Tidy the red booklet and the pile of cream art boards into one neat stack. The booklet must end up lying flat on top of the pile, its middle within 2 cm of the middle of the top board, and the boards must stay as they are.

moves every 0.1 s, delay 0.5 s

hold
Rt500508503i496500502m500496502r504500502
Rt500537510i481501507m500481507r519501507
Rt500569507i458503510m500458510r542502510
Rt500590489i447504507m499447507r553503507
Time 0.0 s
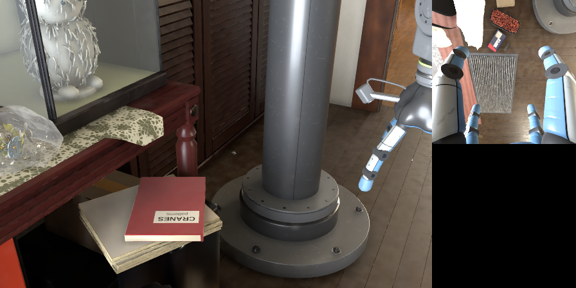C527 R576589399500600500597500526150t500414647i586500647m500586647r414500647e566447445

Rt500577476i451503502m499451502r549502502
Rt500545479i470502499m499470499r530501499
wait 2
R499500500499501500500t500506496m500495499
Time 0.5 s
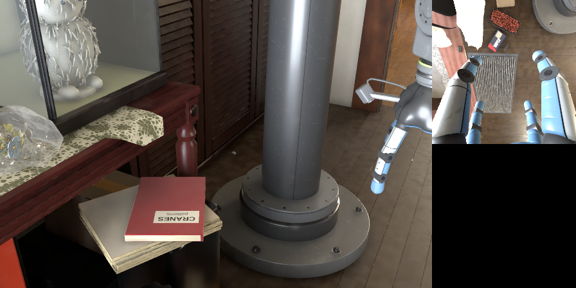C527 R576589399500600500597500526103t500450657i569501653m500569653r431501653e566447445

R495503501496507502500t500505496
R490506504492514503500t500505496
R480511513486524505500t500506496m500492499
R470514524482533505500t500505496
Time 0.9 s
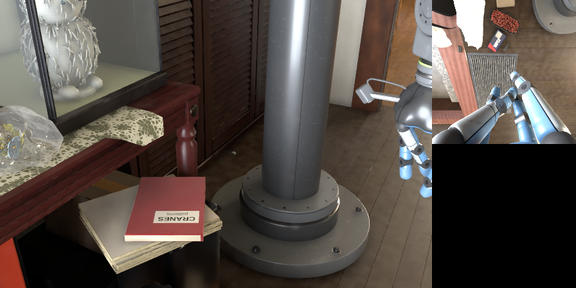C527 R576589399500600500597500526000t500521637i523504656m499528657r477503656e566447445

R460517535479540505500t500506496m500495499
R453517541477545504500m500494499
R450518545477547503500
R448518546478548502500
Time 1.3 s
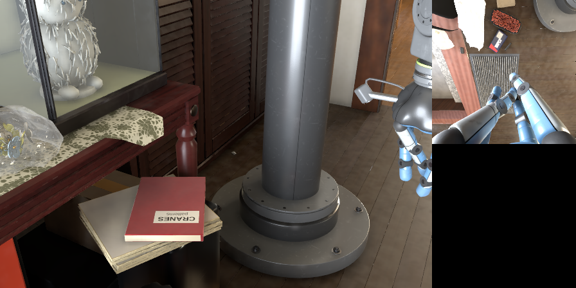C527 R574589399499600497598502521000t500521637i521504656m499529657r479503656e567447445

R448519547481548500500e505524499
R449520547483548499500e491526495
R451521547485548498500e480527492
R453522547487547498500e475527492
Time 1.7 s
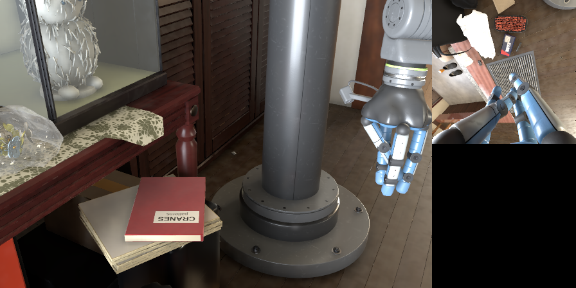C527 R564594408490597480598507483000t500523636i521504656m499530657r479503656e577446447

R454522546489548498500e472527492
R454522546491548499500e471527494
R456523544493549500500e475527496
R457523542496548502500e481527498
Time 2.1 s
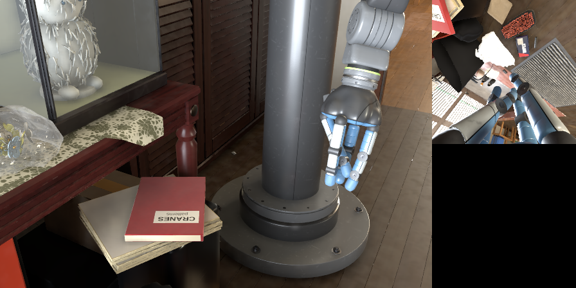C527 R549600421476592469577499436000t500522636i521504656m499531657r479503656e581453448

R460522538498547504500
R462521535499545505500e489526501
R466520530500543507500e471524500
R468519527502541509500e450523499
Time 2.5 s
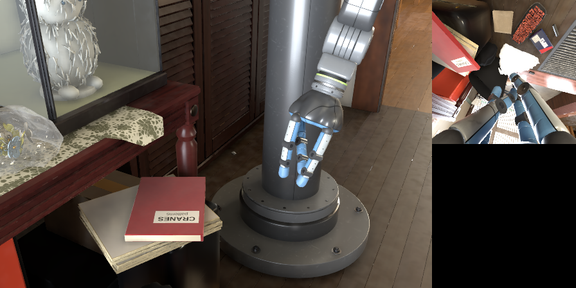C527 R534606435463589473537487408000t500522636i521504656m499531657r479503656e573461446

R471518524504538511500e440525501
R474517522505536512500
R477515519506532512500
R482513514505526510500
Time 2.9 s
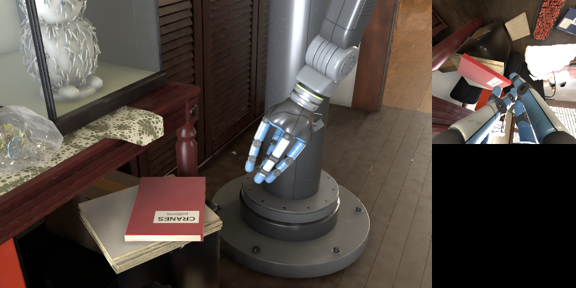C527 R521613448451586491489484402000t500522636i521504656m499531657r479503656e569469445

R487510510504519508500
R492506506
hold
R499501501501502501500
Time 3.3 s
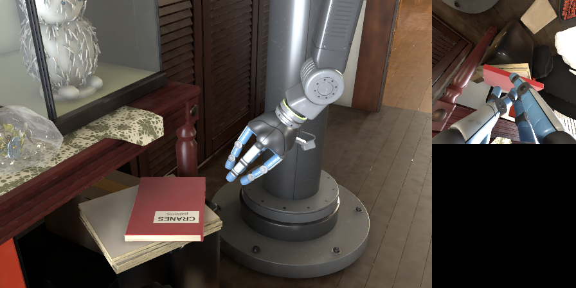C527 R511619455443581515453482414000t500522636i521504656m499531657r479503656e554477445

hold
R500500500
hold
R499502500
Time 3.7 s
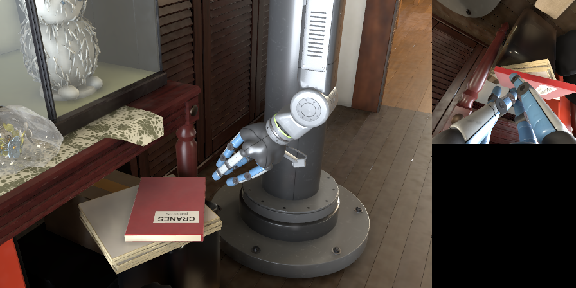C527 R506622460441574532435480426000t500522636i521504656m499531657r479503656e544484448

R496508501
R492515502
R486520505
R481520506
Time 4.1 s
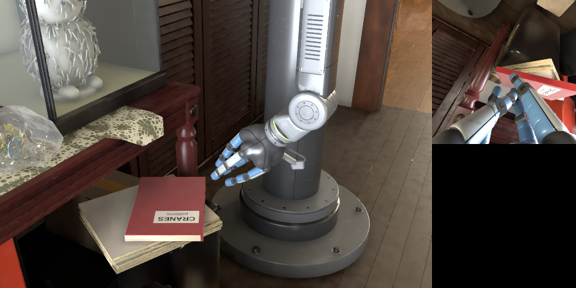C527 R506622460441573534434480427000t500522636i521504656m499531657r479503656e543485449

R476516508499500500500
R474511510
R472506511500500501500
R472503513501500502500
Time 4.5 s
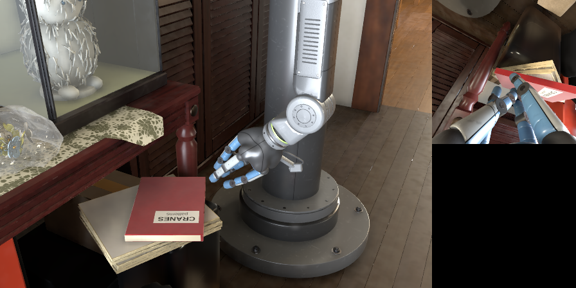C527 R504625460441573534434481427000t500522636i521504656m499531657r479503656e542487449

R473501514502500503500
R473500515502500504500
R472500514502500505500
R472500513502500505500
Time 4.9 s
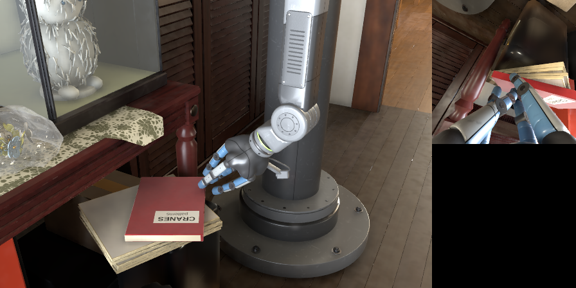C527 R497629463441573534434480427000t500522636i521504656m499531657r479503656e539492452

R471500512503500505500
R472500510503500505500
R473500508
R476500506502500504500i499501499e495509507
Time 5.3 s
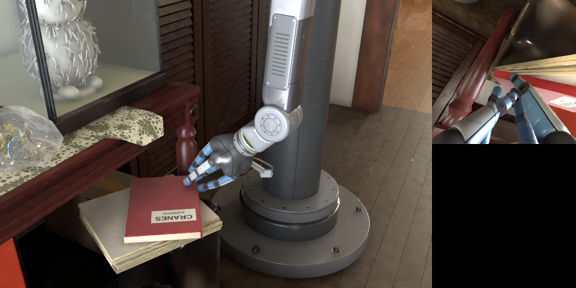C527 R489630467439571535435479427000t500522636i522504656m499531657r479503656e536494454

R479500505502500503500
R484500503
R488500502501500502500i498501500
R493500501i499501500
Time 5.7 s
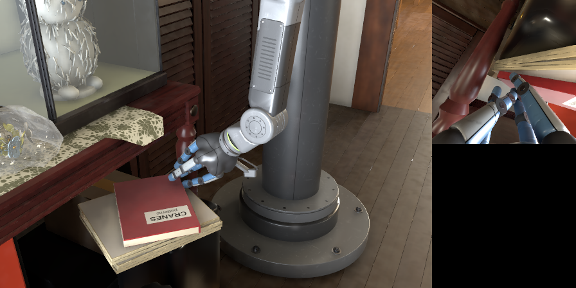C527 R480630470435566537436478427000t500522636i522504656m499531657r479503656e533497456

R496500501
hold
hold
Ri500501500
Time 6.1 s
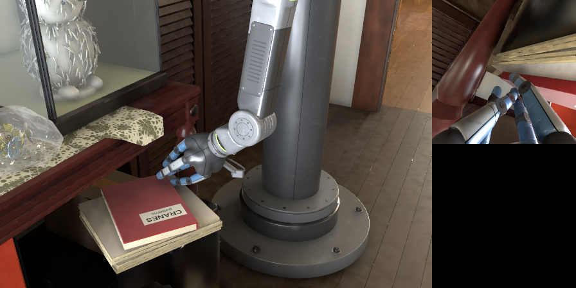C527 R474630472433564538436478426000t500523636i521504655m499531657r479503656e531500458

hold
hold
R510496496
R521491492
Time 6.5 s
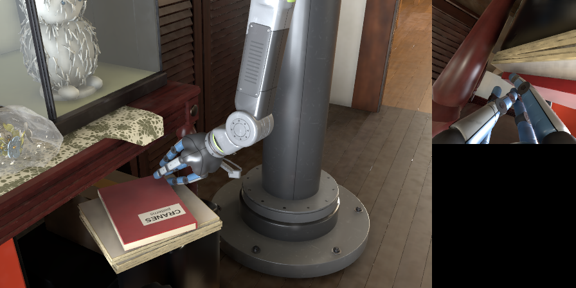C527 R473630472433563538437477426000t500523636i520504655m499531657r479503656e531500459

R536484487499500498500i501501500
R548479483497500495500i501500500
R556474480496500492500
R561472479495500491500e524452474
R559471480495500491500e523452478
R555471482495500491500e521455482
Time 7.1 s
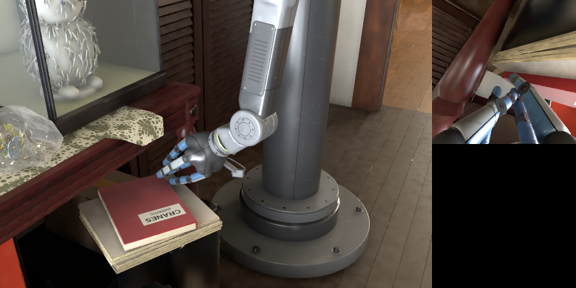C527 R476628471433563538437477426000t500523636i521505655m499531657r479503656e532499458

R544475486496500493500e515462487
R533480490497500494500e510471491
R520487494e505482495
Re502490498
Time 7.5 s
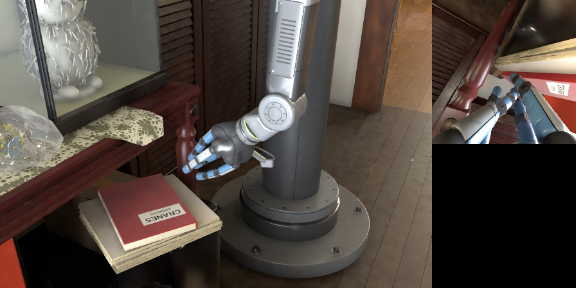C527 R492621465437570535435479427000t500523636i521505655m499531657r479503656e538488451

R504497498
hold
hold
hold
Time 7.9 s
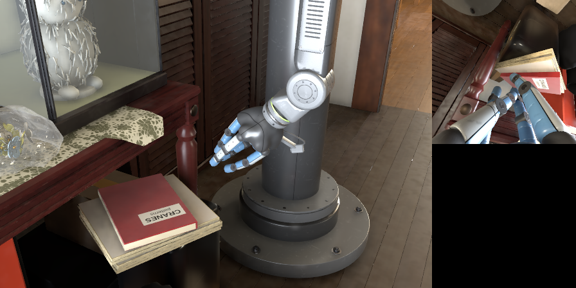C527 R506614461443576531434480428000t500523636i521505655m499531657r479503656e543475446

hold
hold
hold
hold
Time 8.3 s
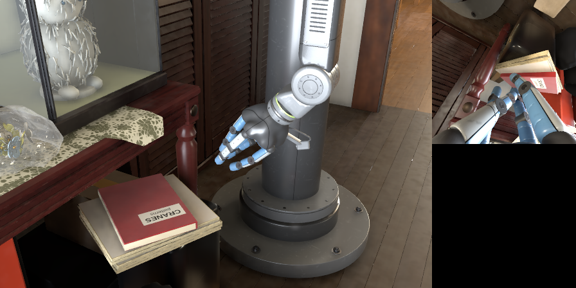C527 R508612460444576531434481428000t500523636i521505655m499531657r479503656e544473445

hold
hold
hold
hold
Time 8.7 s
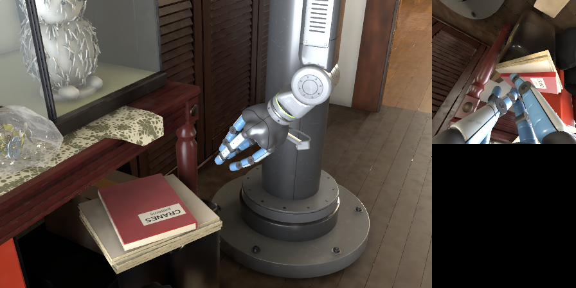C527 R508612460444576531434481428000t500523636i521505655m499531657r479503656e544473445

hold
hold
hold
hold
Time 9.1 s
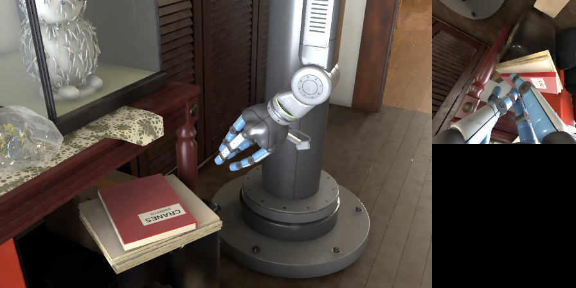C527 R508612460444576531434481428000t500523636i521505655m499531657r479503656e544473445

done
